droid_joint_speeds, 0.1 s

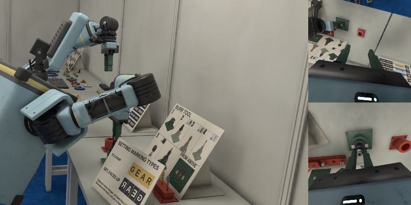R joints -28 145 68 119 112 -76 86, 419 -134 132, 0 0 -100, 18 98 0, 20. L joints 151 18 -79 66 -60 114 -138, 499 88 391, -5 -16 -99, 31 94 -16, 55. Torso joints 377. Camera -438 -1363 634, 63 74 -22, 77 -63 9

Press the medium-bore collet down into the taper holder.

[0.00, 0.00, 0.00, 0.00, 0.00, 0.00, 0.00, 1.00, 0.00, 0.00, 0.00, 0.00, 0.00, 0.00, 0.00, 0.50, 0.000]
